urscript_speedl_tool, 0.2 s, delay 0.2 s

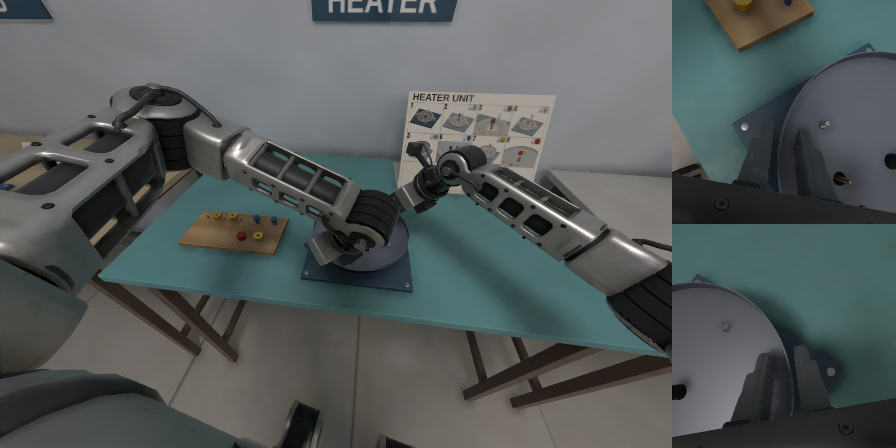R 143 370 446, -36 82 45, 79 1 62, 20. L -27 371 306, -35 83 44, 79 0 61, 20. Base. Head 17 44. Camera 1251, 0 70 72, 100 0 0

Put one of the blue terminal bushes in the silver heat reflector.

speedl(in_tool([-0.110, 0.041, -0.151, -0.30, 0.01, 0.43]), a=5) # right
rq_move(194) # right
speedl(in_tool([0.182, -0.036, 0.038, -0.27, 0.00, 0.38]), a=5) # left
rq_move(196) # left
set_base([0.000, 0.000, 0.00])
set_head([0.00, 0.00])
